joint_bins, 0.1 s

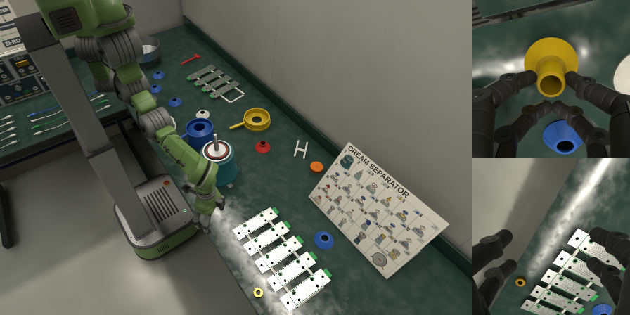R joints 88 -7 63 49 131 133 13, 96 -642 987, 0 0 -100, 86 51 0, 79, tips 19 -47 147, 18 48 147, -18 48 147, -18 -48 147. L joints 60 -29 21 99 144 112 -21, 200 400 829, 0 0 -100, 26 97 0, 27, tips 18 21 147, 18 -23 147, -18 -6 147, -18 9 147. Torso joints 840. Base. Camera -102 -1126 1919, 35 54 -77, 83 -56 -2

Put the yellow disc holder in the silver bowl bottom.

128 128 128 128 128 128 128 159 128 128 128 128 128 128 128 128 128 128 128 128 128 128 128 128 128 128 128 31 128 122 126 128 136 126 128 135 124 128 126 125 128 128 128 128
